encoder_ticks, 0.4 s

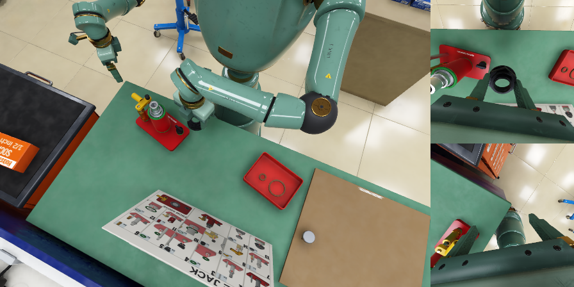R joints 22 36 -14 113 149 165 -10, 390 -310 132, 0 0 -100, -60 -80 0, 110. L joints 78 25 -86 104 112 -110 112, 409 73 173, 0 0 -100, 3 100 0, 51. Torso joints 457. Base. Camera 660 321 853, -30 -21 -93, -58 81 1
2295,2452,1884,3339,3745,3920,1939,110,2934,2338,1067,3231,3325,793,3325,51,457,0,0,2048

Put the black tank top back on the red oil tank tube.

2294,2452,1885,3339,3745,3919,1939,110,2996,2289,1037,3195,3368,811,3527,42,457,0,0,2048
